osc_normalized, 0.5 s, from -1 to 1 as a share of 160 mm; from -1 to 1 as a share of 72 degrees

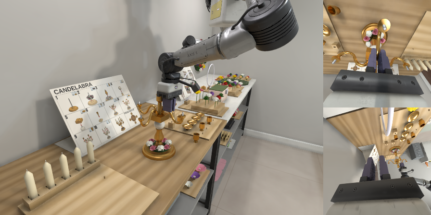R 222 -255 301, 28 49 -82, -86 50 0, 15. L 313 363 213, 2 2 -100, 58 81 3, 9. Base. Camera 333 1071 473, 1 -94 -34, -100 -2 2

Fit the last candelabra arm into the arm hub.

[0.000, 0.000, 0.000, 0.000, 0.000, 0.000, 0.69, -0.001, -0.001, -0.010, 0.000, 0.000, 0.000, 0.99, 0.000, 0.000, 0.000]
